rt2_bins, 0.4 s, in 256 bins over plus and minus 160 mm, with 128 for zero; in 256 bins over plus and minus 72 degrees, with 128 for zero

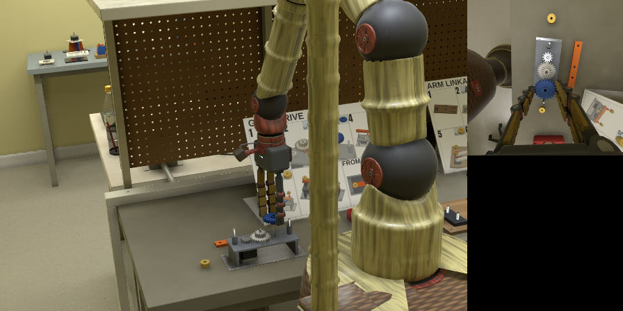R 458 25 113, -1 0 -100, 100 -1 -1, 49. Base. Camera -763 663 783, 86 -38 -35, -42 -91 -5

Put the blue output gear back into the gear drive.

0 128 128 124 128 128 118 178 128 128 128
